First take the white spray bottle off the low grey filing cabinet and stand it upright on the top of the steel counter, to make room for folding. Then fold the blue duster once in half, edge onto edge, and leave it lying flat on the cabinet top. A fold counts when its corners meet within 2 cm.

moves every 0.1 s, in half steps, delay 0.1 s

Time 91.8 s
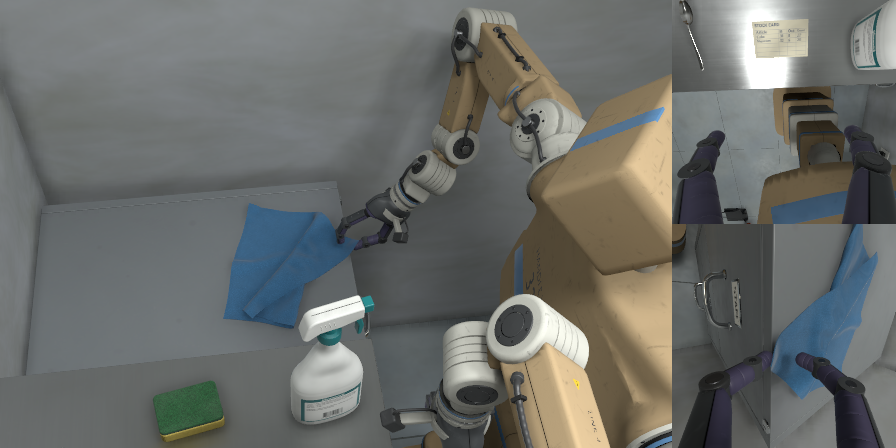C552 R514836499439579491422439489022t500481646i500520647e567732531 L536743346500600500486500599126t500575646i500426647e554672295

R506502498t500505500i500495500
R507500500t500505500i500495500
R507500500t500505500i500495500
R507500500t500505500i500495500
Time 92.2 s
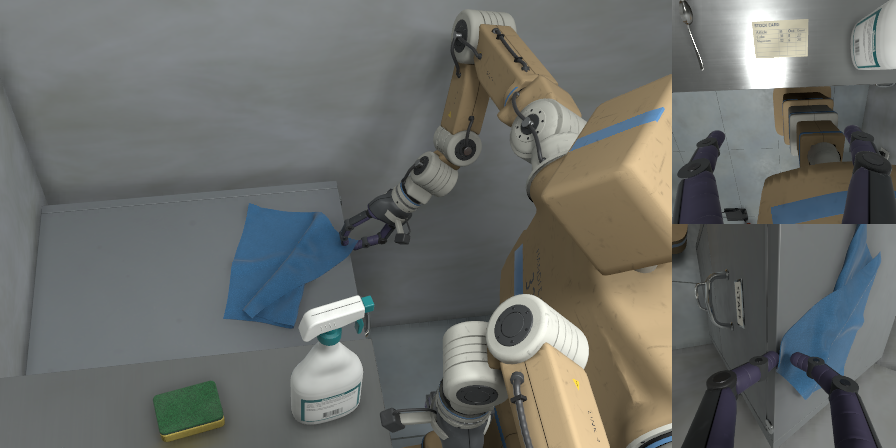C552 R515837499439579491422439489010t500488646i500514647e567733531 L536743346500600500486500599126t500575646i500426647e554672295

R506500498t500505500i500495500
R506500498t500505500i500495500
R506502498t500505500i500494500
R506500498t500506499i500493499
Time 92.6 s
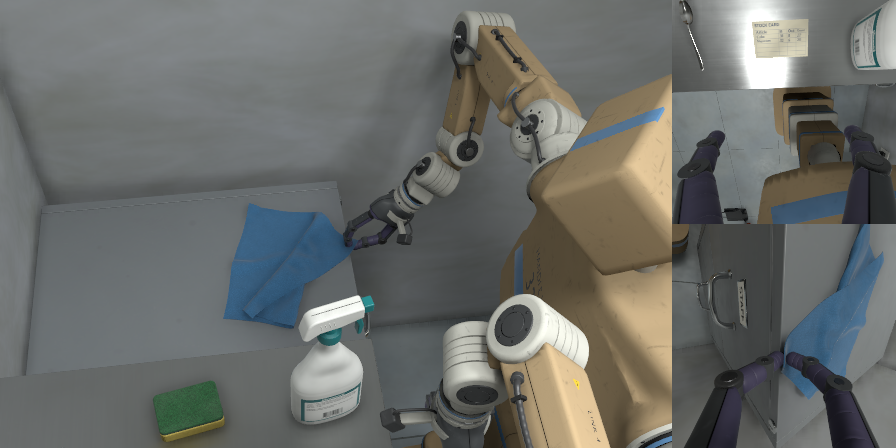C552 R516838499439579491422439489000t500493647i500509647e567733531 L536743346500600500486500599126t500575646i500426647e554672295

R503496498500502500500t500506499i500492499
R498482497499506498500t500510495i500485493
R490468495498512497500t500524486i500466479
R480452494498520494500t500535475i500453462
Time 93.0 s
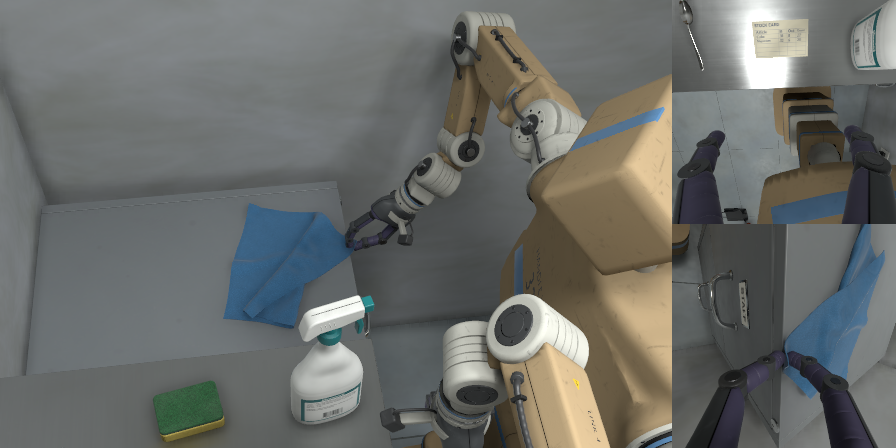C552 R516837499439579492421439490000t500493648i500509649e567733531 L536743346500600500486500599126t500575646i500426647e554672295

R468442494499526491500t500538473i500450458
R455438500498526489500
R444442505497526492500t500536474
R438452511499526491500i500449457
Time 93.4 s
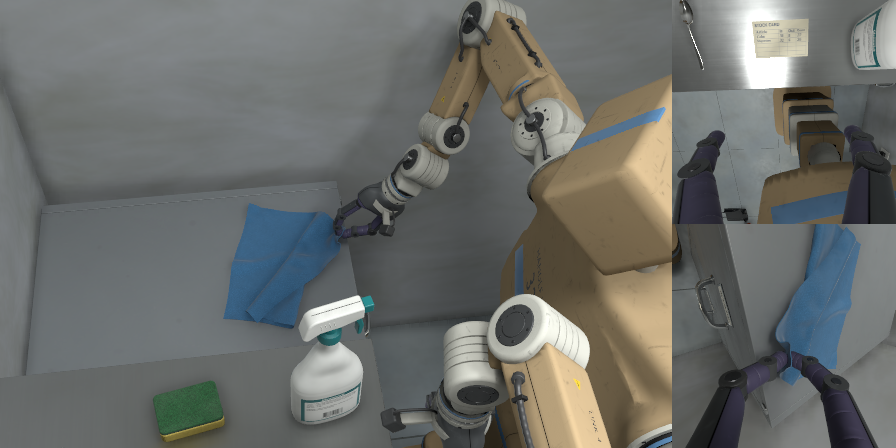C552 R509826498444583501417444505000t500496646i500509648e570726533 L536743346500600500486500599126t500575646i500426647e554672295

R431458515501526490500
R427468520501528490500
R427478520498528489500
R427488523498528489500e425512471
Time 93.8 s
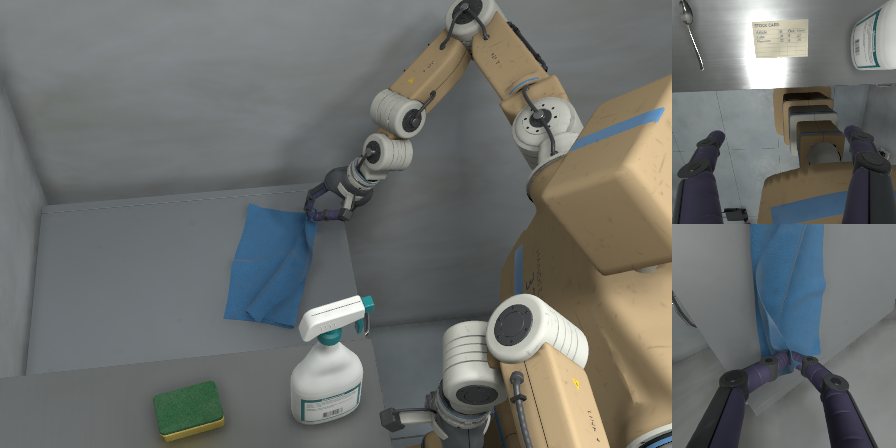C552 R495818502450586510417449522000t500497646i500509649e562727531 L536743346500600500486500599126t500575646i500426647e554672295

R426496525501528490500e421512465
R431508529501528490500t500532476e425516460
R439518531499528491500i500449456e433522457
R457518525500524493500
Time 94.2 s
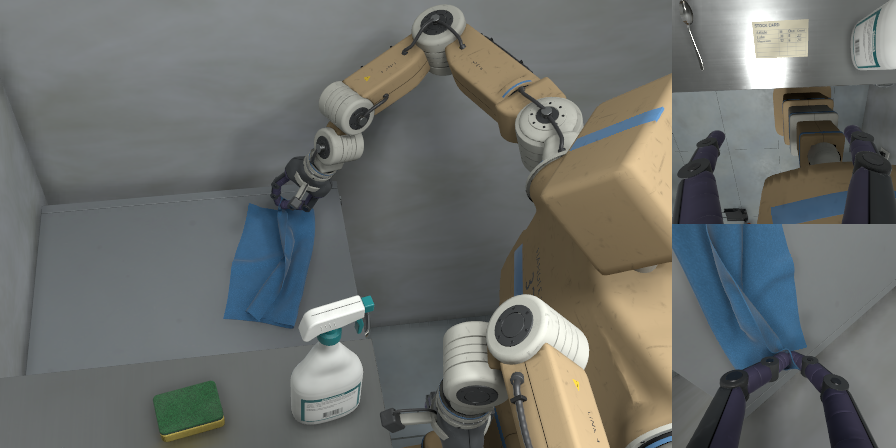C552 R479818508460590518419456539000t500498645i500510649e547730524 L536743346500600500486500599126t500575646i500426647e554672295

R472514515500516496500
R488506507501508497500
hold
hold
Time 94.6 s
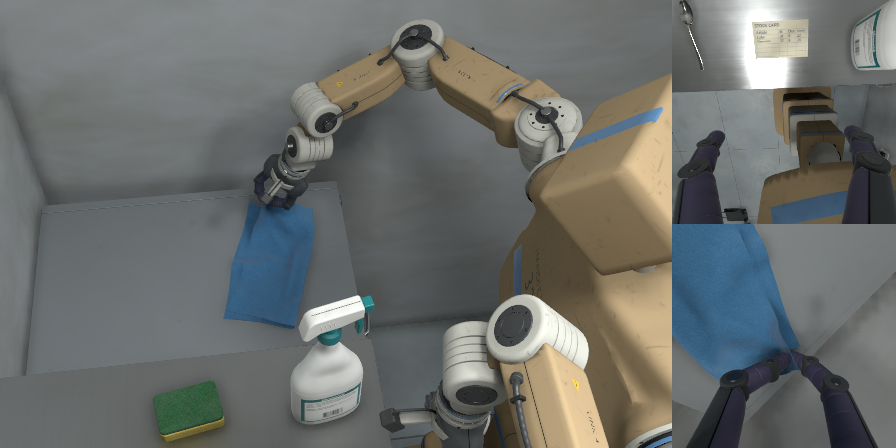C552 R472822513466592522423460550000t500499644i500511649e540733519 L536743346500600500486500599126t500575646i500426647e554672295

hold
Rt500530478
hold
hold
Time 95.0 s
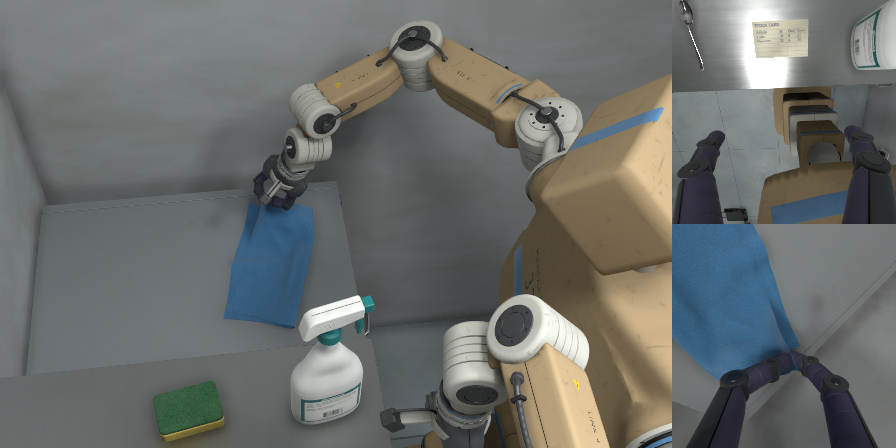C552 R472822513466591522423460550000t500500644i500511650e539733519 L536743346500600500486500599126t500575646i500426647e554672295

R501496497i500447455
hold
hold
hold
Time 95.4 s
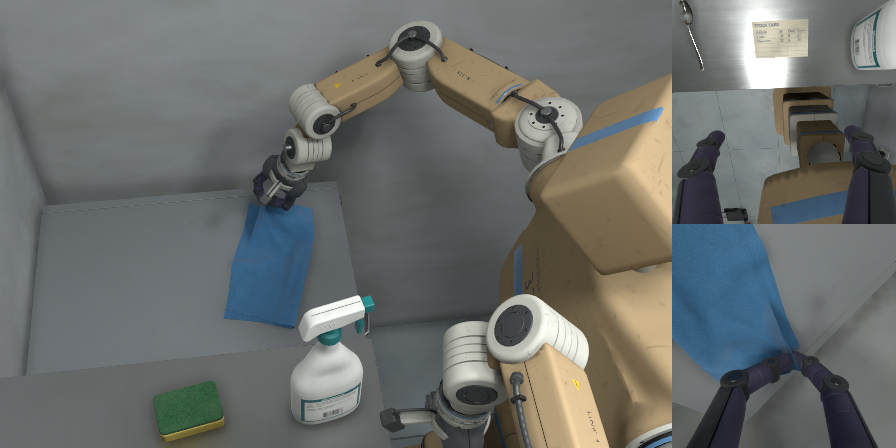C552 R472822513466591522423460550000t500501644i500511650e539733519 L536743346500600500486500599126t500575646i500426647e554672295

hold
hold
Ri500447454
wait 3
R499504506500504500500
R491512513500510500500
R483524518501514502500
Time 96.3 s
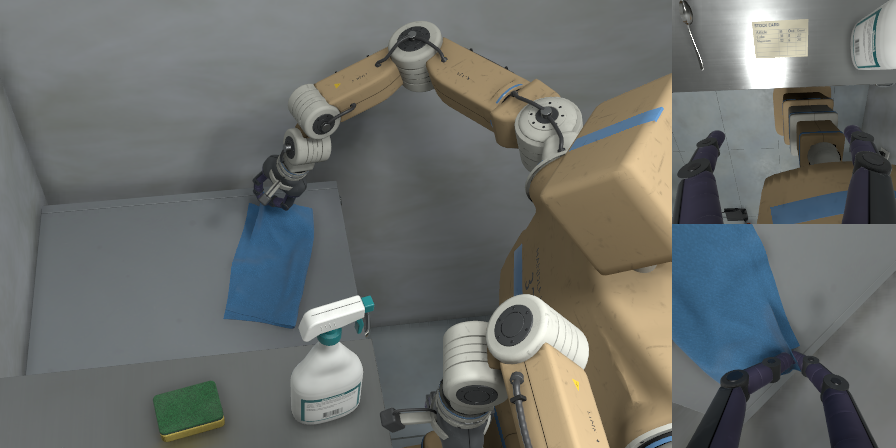C552 R471823513467592523424460551000t500501643i500511650e539733518 L536743346500600500486500599126t500575646i500426647e554672295

R478532521501516502500
R481536522500514500500
R486536518500510500500
R490532514501508502500
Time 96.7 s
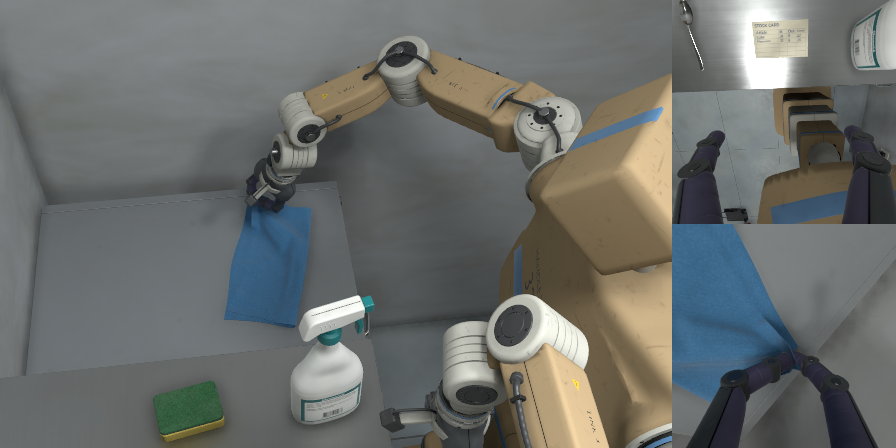C552 R467830518470592526430460559000t500501643i500511650e534738513 L536743346500600500486500599126t500575646i500426647e554672295

R492524510
R494516506
R499508503
R500502500
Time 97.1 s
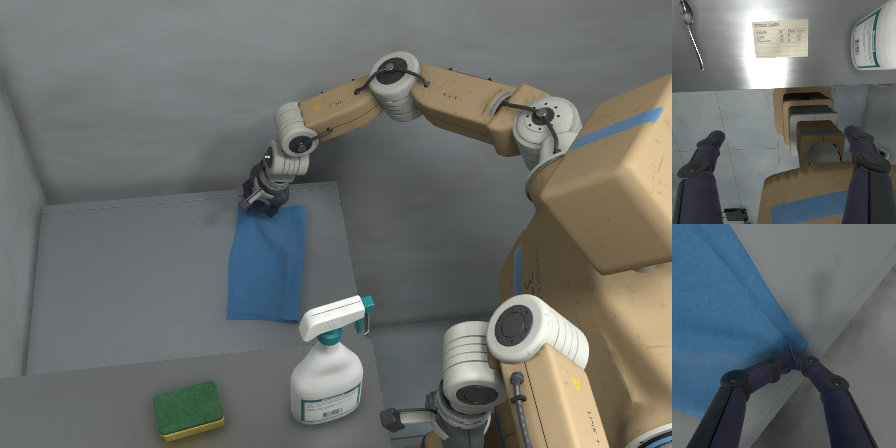C552 R465836521470591527432460561000t500501643i500511650e532742509 L536743346500600500486500599126t500575646i500426647e554672295

R502498499
hold
hold
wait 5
R511480491
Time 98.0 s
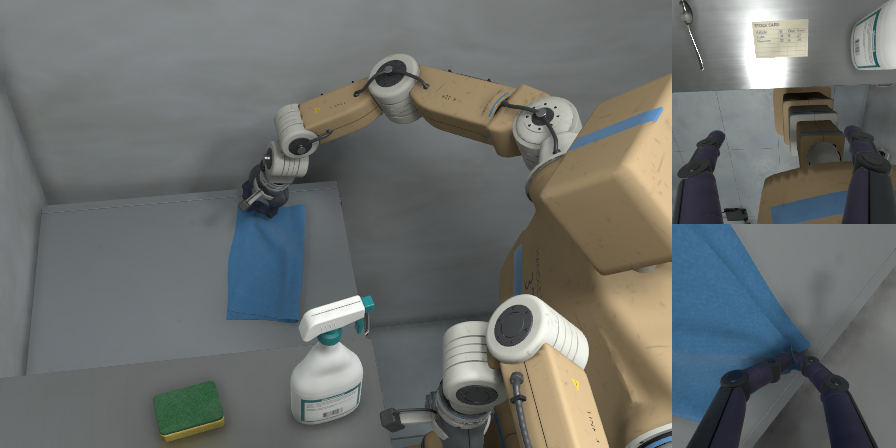C552 R464837521470591527432459561000t500501643i500511650e532742509 L536743346500600500486500599126t500575646i500426647e554672295

R517464482
R520454476
R521448473
R518446477
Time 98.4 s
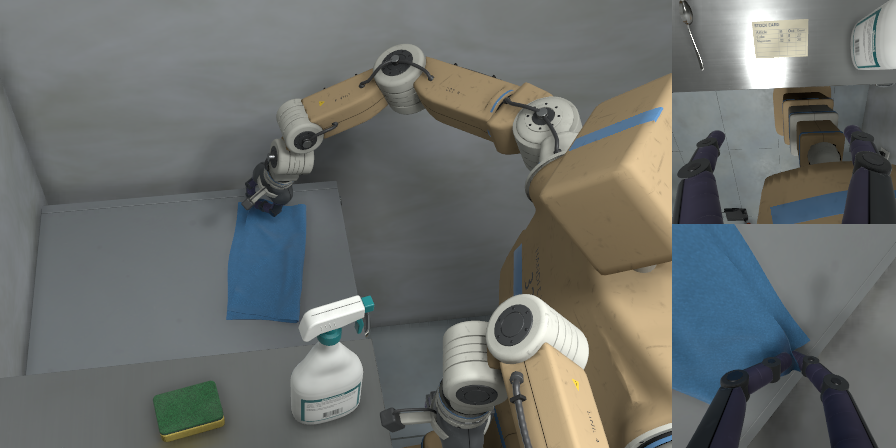C552 R467831518470591527432459561000t500501643i500511650e534739513 L536743346500600500486500599126t500575646i500426647e554672295

R514446484
R508452490e498478504
R502456492e497480502
R501468497e494486499
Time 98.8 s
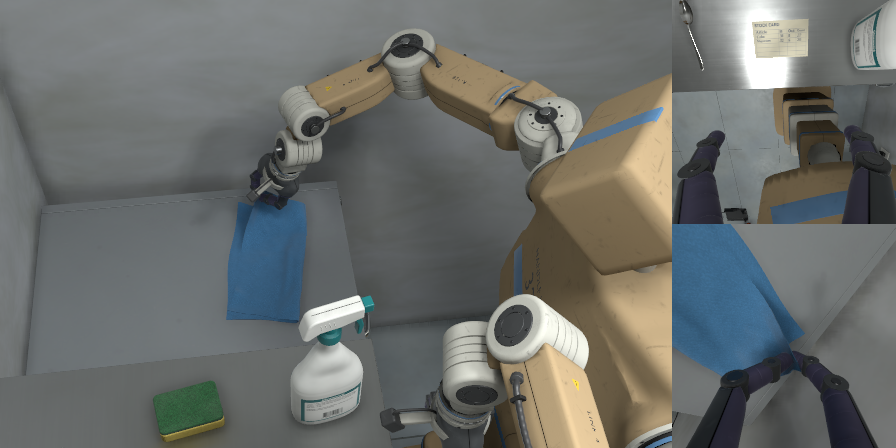C552 R470821514469591527432459561000t500501643i500511650e536734516 L536743346500600500486500599126t500575646i500426647e554672295

R499474498
hold
R502492499
hold
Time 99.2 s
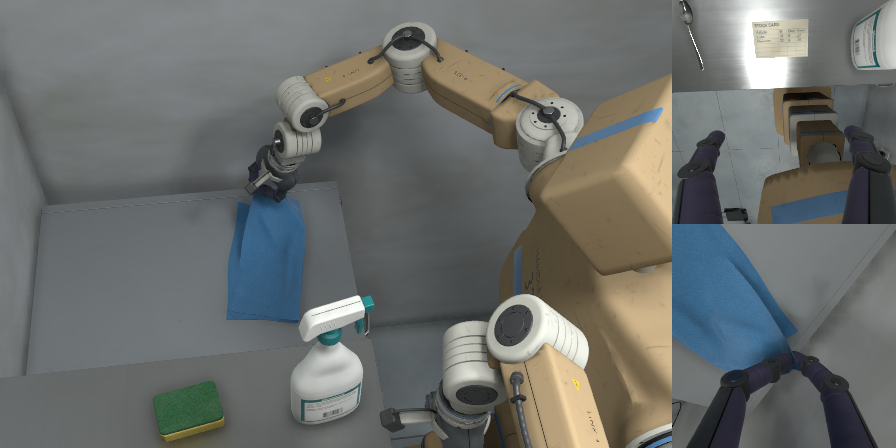C552 R469816514470591527432459561000t500501643i500511650e536731516 L536743346500600500486500599126t500575646i500426647e554672295

hold
R497508502
R487518506
R481528512
R478536514
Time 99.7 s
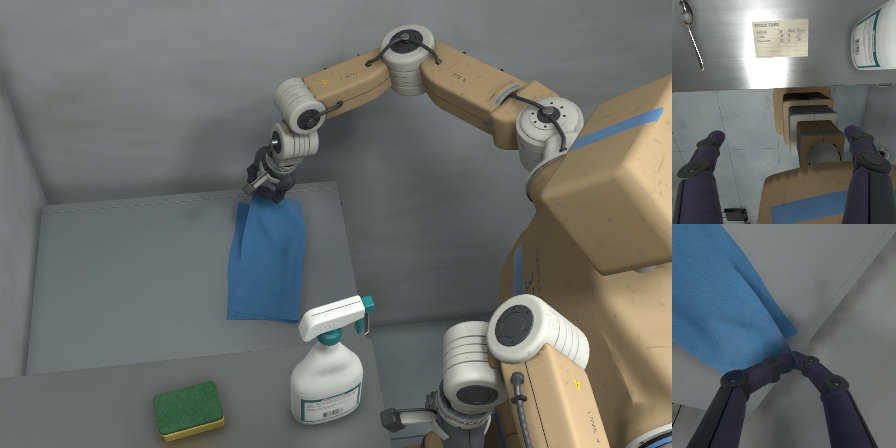C552 R468818515470591527432460561000t500501643i500511650e535733515 L536743346500600500486500599126t500575646i500426647e554672295

R479540516
R482538513
R485536510
R488532507
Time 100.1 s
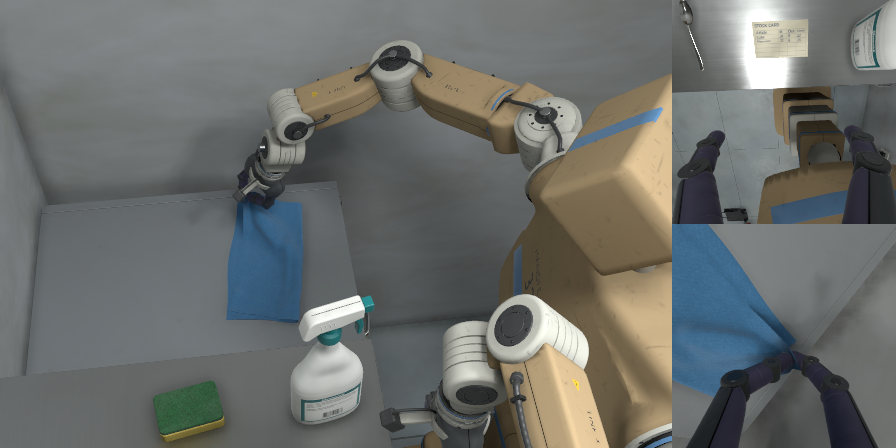C552 R463828519470592527432460561000t500501643i500511650e531738510 L536743346500600500486500599126t500575646i500426647e554672295

R492528505
R495524503
R498516501
R501510502
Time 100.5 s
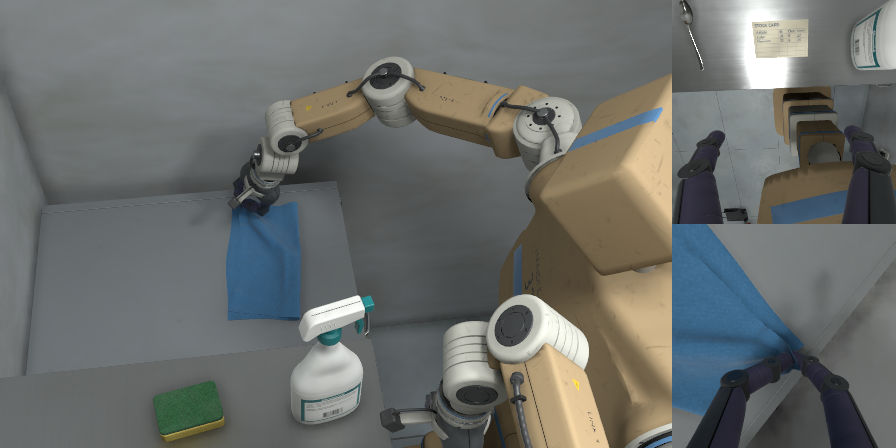C552 R460835520470592527432460561000t500501643i500511650e528742506 L536743346500600500486500599126t500575646i500426647e554672295

hold
R502498499
hold
hold
R502494499t500528480i500448456
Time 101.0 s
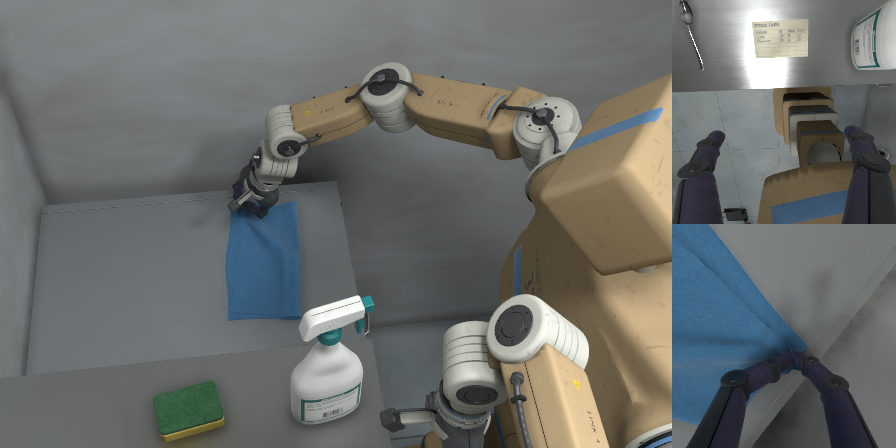C552 R460837521470591527432459561000t500501643i500511650e528743504 L536743346500600500486500599126t500575646i500426647e554672295

R499492503t500512491i500463474
R499490503t500478503i500502495
R498488501t500453503i500535497
R498486501t500452503i500543497
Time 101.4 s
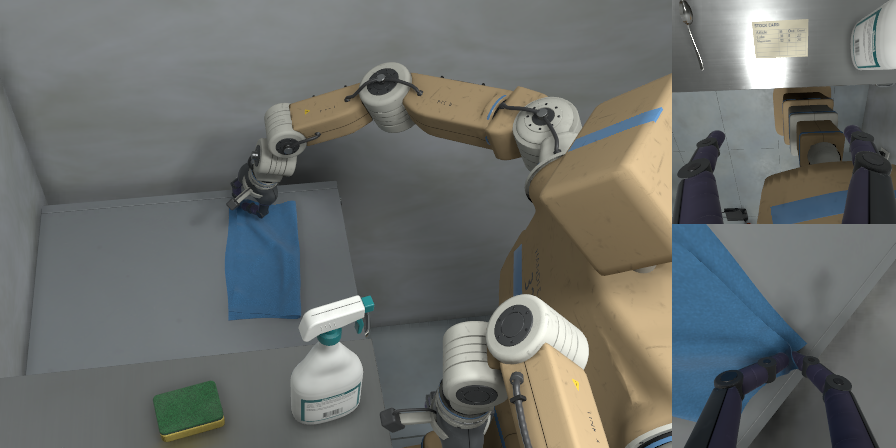C552 R459836521470591527432459561004t500490645i500510646e528743504 L536743346500600500486500599126t500575646i500426647e554672295

R497484502t500467499i500536499
R498480504t500480498i500515498
R496472505t500487499i500504500
R499464503t500496500
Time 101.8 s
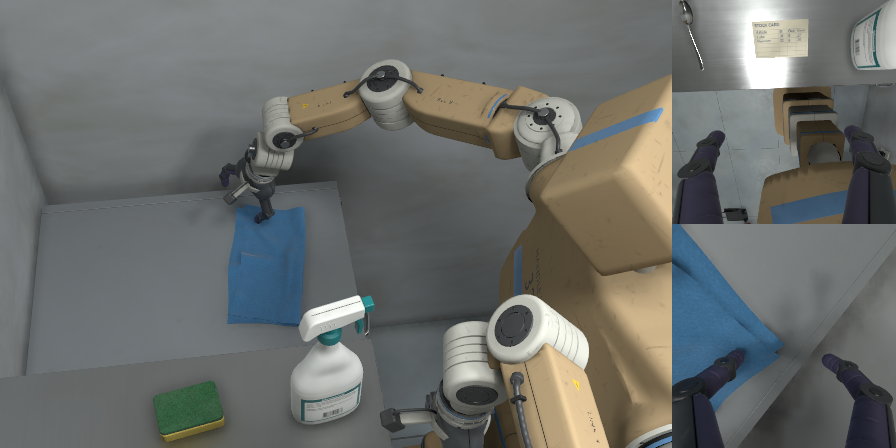C552 R458832522470591527432459561087t500446645i500550646e527742504 L536743346500600500486500599126t500575646i500426647e554672295

R502460496498502501500t500503501
R503456486494504502500t500505501
R504460476489508502500
R505476459482516502500e493488497
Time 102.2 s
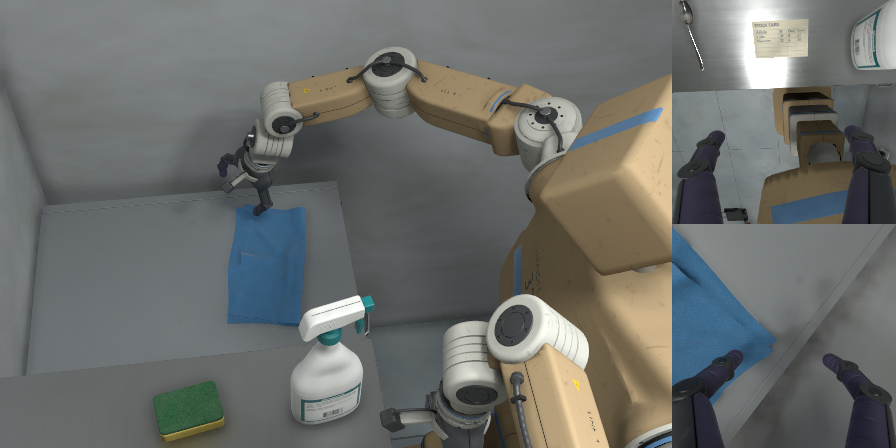C552 R457824521469592525434461564086t500448646i500551647e528738507 L536743346500600500486500599126t500575646i500426647e554672295

R506496446476522503500e494496494
R505502437474524504500
R507504439473524505500
R507504439472522504500
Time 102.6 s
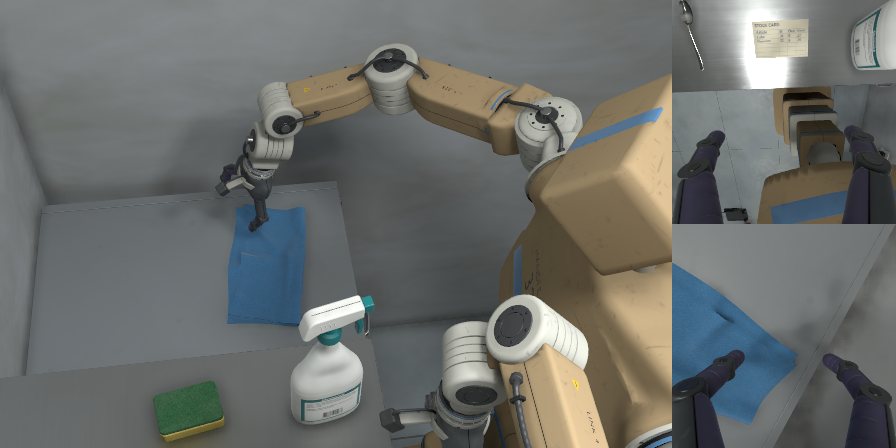C552 R458824509470594514446471579086t500449646i500551647e529736508 L536743346500600500486500599126t500575646i500426647e554672295

R505506437473522503500
R502512432474522504500
R500516432475520506500e503536489
R500518429477520505500e505546485
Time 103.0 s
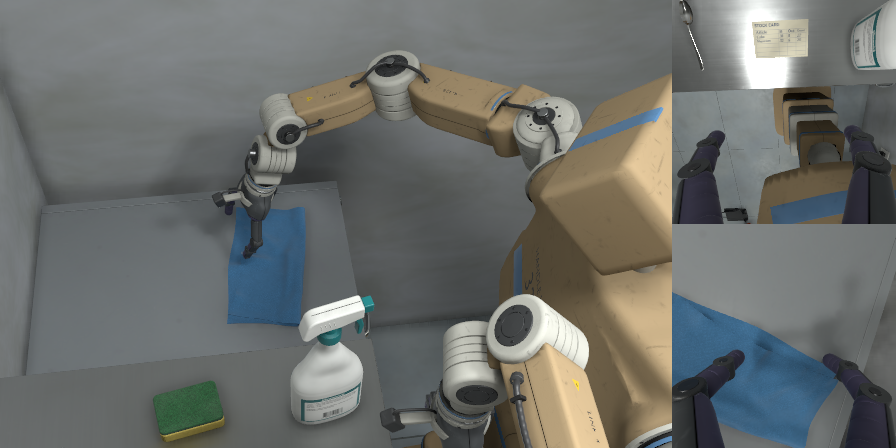C552 R458827495468595500462487591086t500449646i500551647e530740508 L536743346500600500486500599126t500575646i500426647e554672295

R500518432476520503500e505544482
R500514443481516503500e505538482
R500510460486510504500e505532485
R502504477e504520491
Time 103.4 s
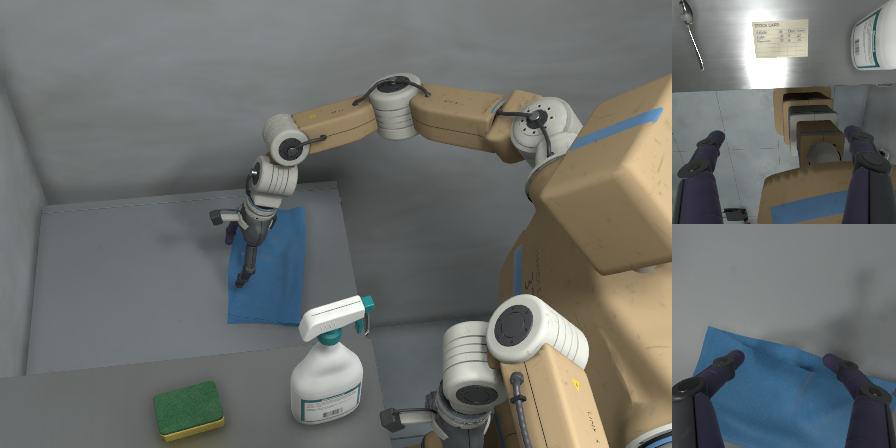C552 R457831481465593490475500597086t500449646i500551647e531749505 L536743346500600500486500599126t500575646i500426647e554672295

R504498491498502501500
hold
hold
R507510493
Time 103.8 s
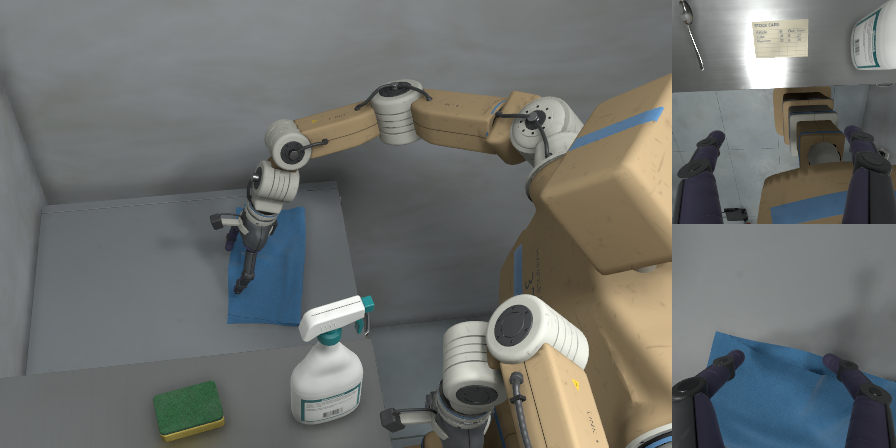C552 R457831479464593489476502597086t500449646i500551647e532751504 L536743346500600500486500599126t500575646i500426647e554672295

R513522487e507526489
R513524487e509530487
R511522491e504522488
R504516495e503516489
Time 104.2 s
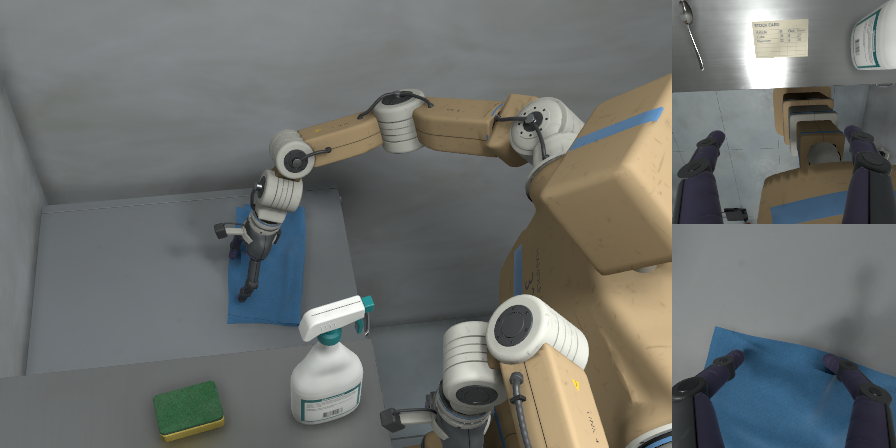C552 R459836477464593489476502597086t500449646i500551647e533755503 L536743346500600500486500599126t500575646i500426647e554672295

R503510498e501512490
hold
hold
Ri500499500
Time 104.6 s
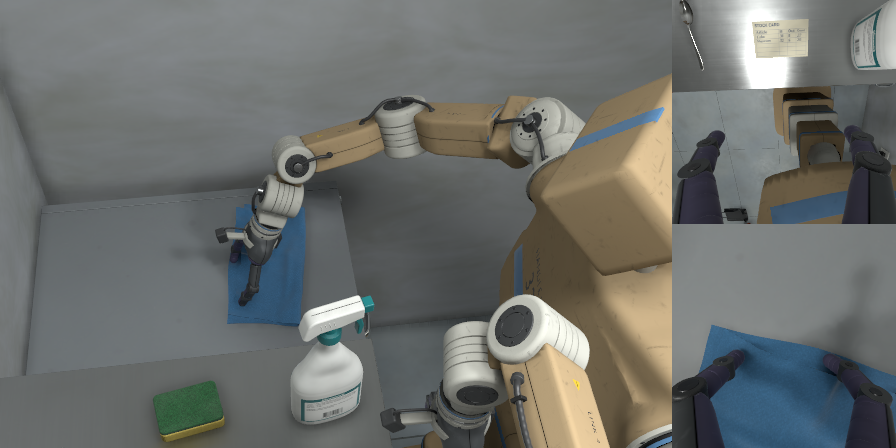C552 R459838477464593490476502597086t500449646i500551646e534757502 L536743346500600500486500599126t500575646i500426647e554672295

hold
Rt500493500i500507500
Rt500489500i500513500
Ri500515500
Ri500513499
Ri500509499
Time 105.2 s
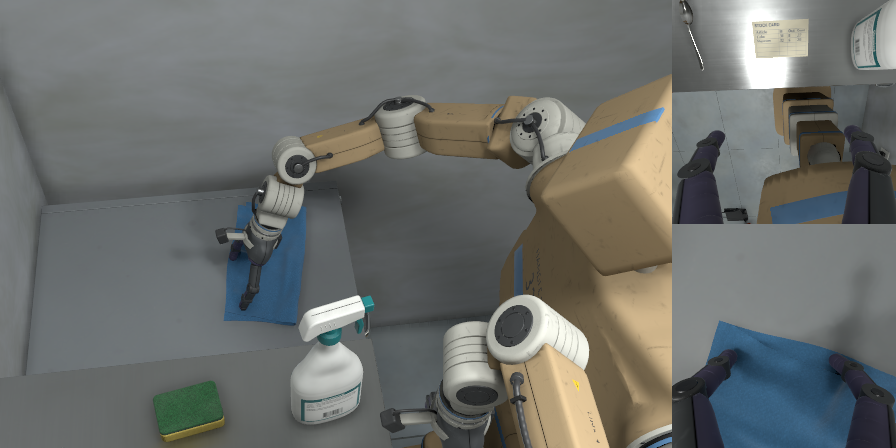C552 R459838477464593490476502597105t500439646i500561647e534757502 L536743346500600500486500599126t500575646i500426647e554672295

R502498499
Ri500502500
Ri500499500
Rt500506500i500493502
Rt500514501i500480504
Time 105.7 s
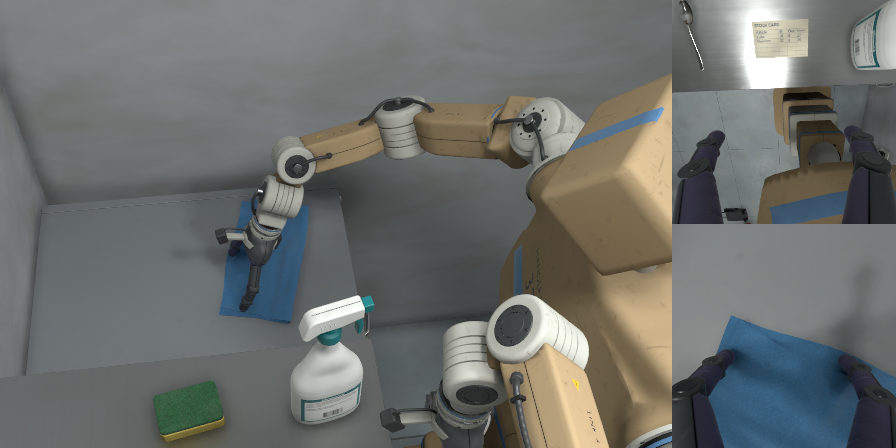C552 R459839477464593490476502597114t500437646i500569646e534757502 L536743346500600500486500599126t500575646i500426647e554672295

Rt500522501i500466504
Rt500523500i500459501
Rt500514499i500469500
Rt500478499i500516497
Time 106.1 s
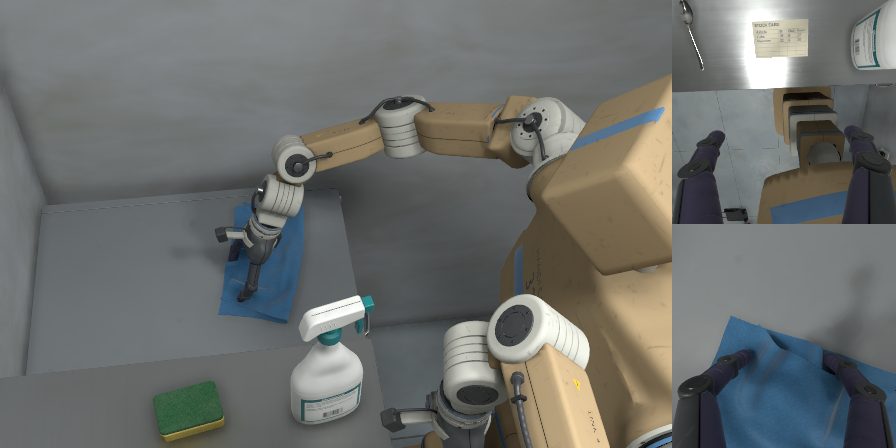C552 R459838478464593490476501597071t500460647i500547649e534757502 L536743346500600500486500599126t500575646i500426647e554672295

Ri500530496
Ri500536495
Ri500526494
Ri500515495
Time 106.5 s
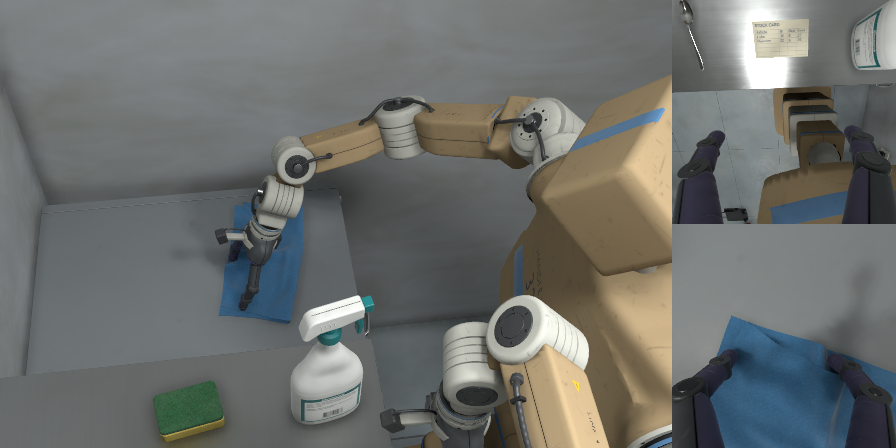C552 R459839477464593490476501597106t500439646i500562646e534757502 L536743346500600500486500599126t500575646i500426647e554672295

Ri500500499
Ri500490503
Ri500488504
R503498498501500502500e501510494
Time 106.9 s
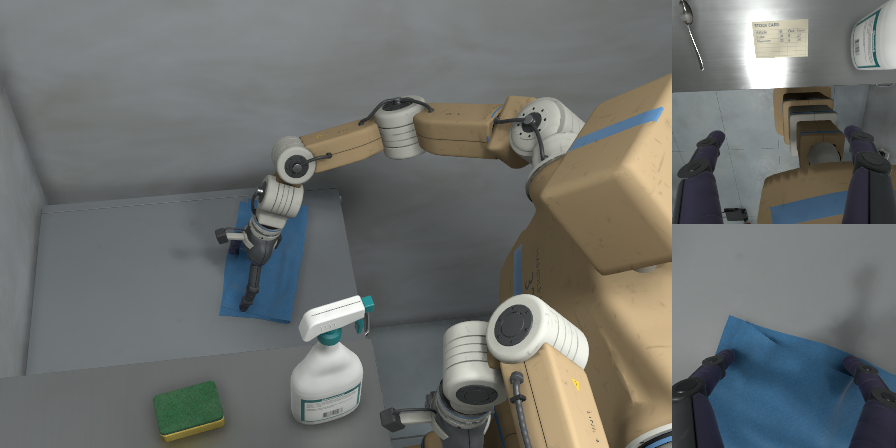C552 R459839477464593489476502597116t500437646i500570644e534758502 L536743346500600500486500599126t500575646i500426647e554672295

R503498498503500501500e502514492
R503498498503500501500i500495501
hold
Ri500496501
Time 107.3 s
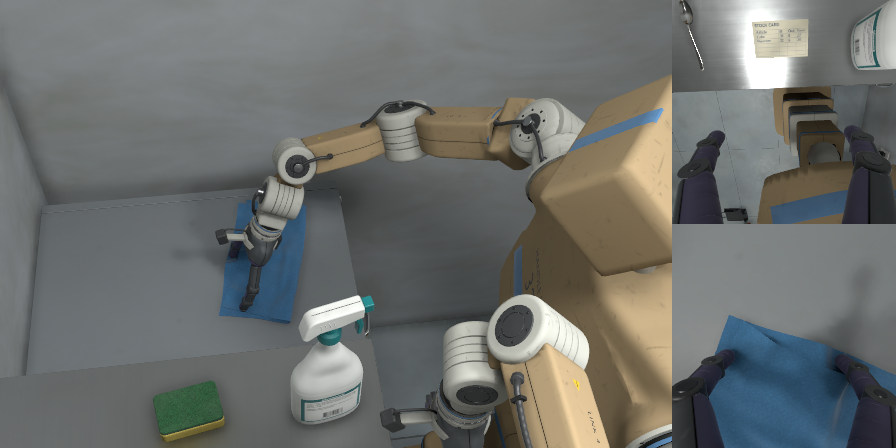C552 R459839477464593490476501597109t500438646i500564646e535759501 L536743346500600500486500599126t500575646i500426647e554672295

hold
Ri500497501
hold
Rt500493500i500504501
Rt500486499i500511501
Rt500486498i500512500
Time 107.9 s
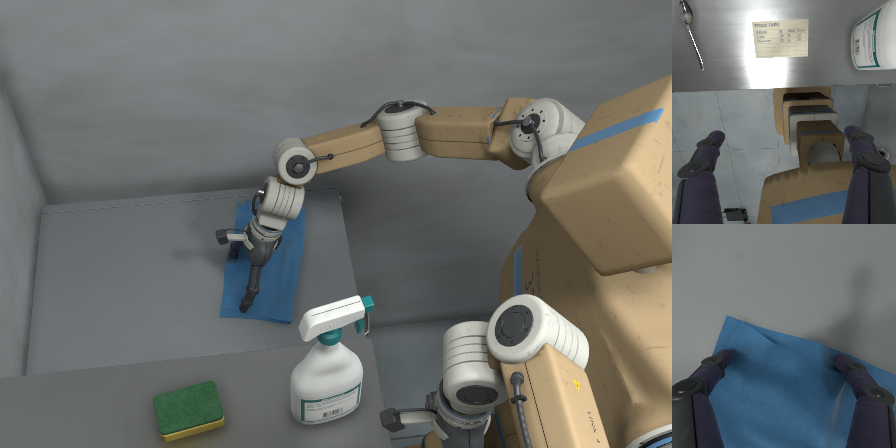C552 R459839477464593491476500597115t500433646i500564647e535759501 L536743346500600500486500599126t500575646i500426647e554672295

Rt500490498i500509499
Ri500505499
Rt500503501
Rt500506502
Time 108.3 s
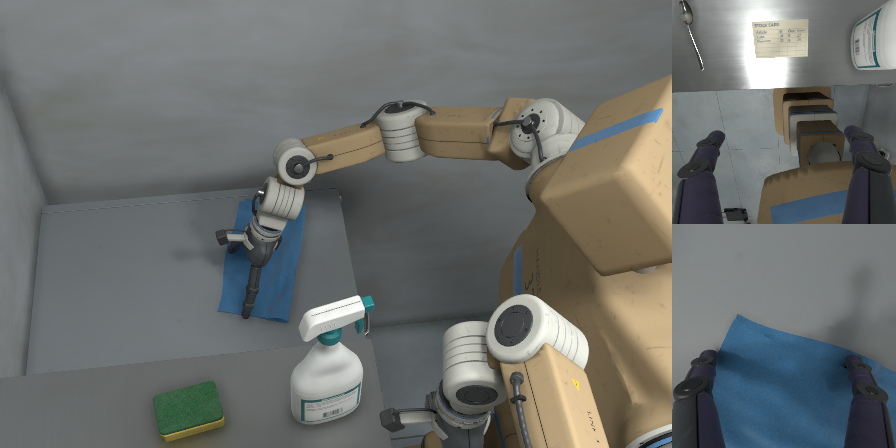C552 R459839477464593491476500597126t500420644i500577646e535759501 L536743346500600500486500599126t500575646i500426647e554672296

Ri500499500
Ri500498501
Ri500497500
hold
Ri500497500
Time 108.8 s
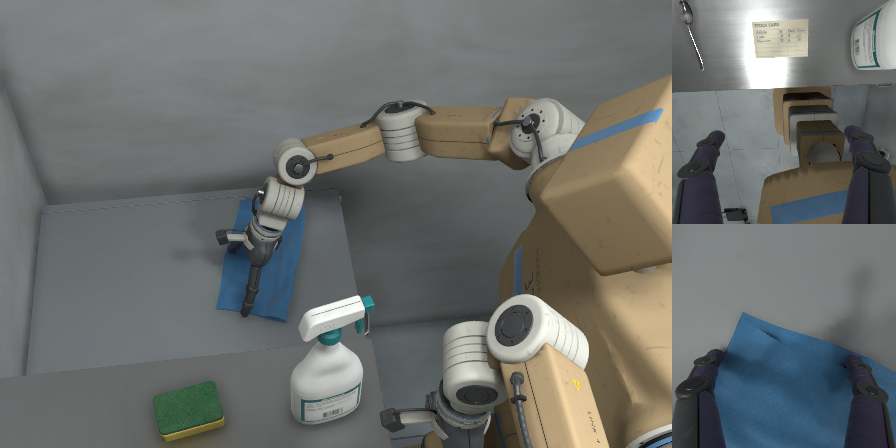C552 R459839477464593491476500597126t500426646i500575646e535759501 L536743346500600500486500599126t500575646i500426647e554672295

Ri500497501
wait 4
Ri500498501
hold
hold
R502484499t500499500i500499501e501506494
R503468498e502506496
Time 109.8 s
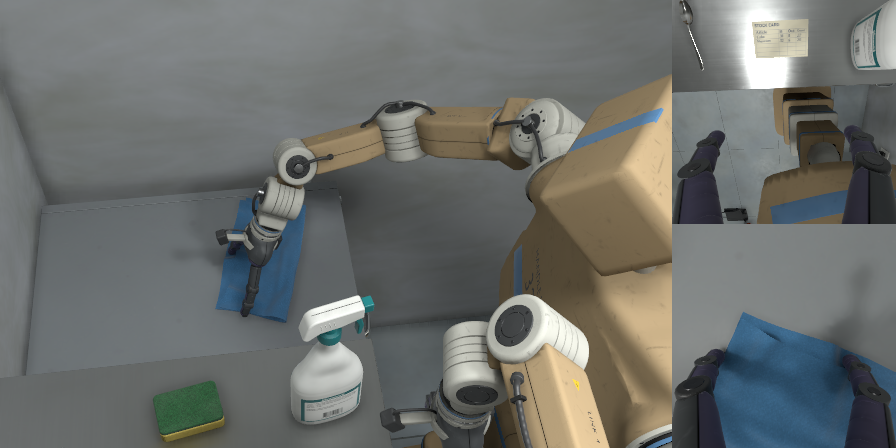C552 R459839477464593491476500597126t500426646i500573647e535759501 L536743346500600500486500599126t500575646i500426647e554672295

R506448498500496500500i500501500e503500501
R509434499500490500500e497490507
R513420499500480500500i500501499
R519408497500470500500
